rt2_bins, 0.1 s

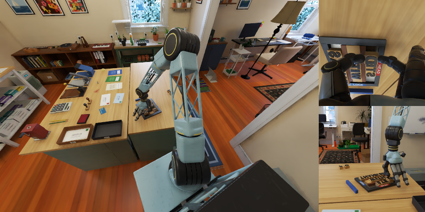R 649 -10 42, 0 0 -100, -5 100 0, 32, tips 0 -30 158, 30 113 167, 0 26 160, -30 111 168. Camera 11 167 845, 60 -31 -74, -45 -89 0

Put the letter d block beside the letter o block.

0 128 128 131 128 128 128 227 128 128 128 128 128 128 128 128 128 128 128 128
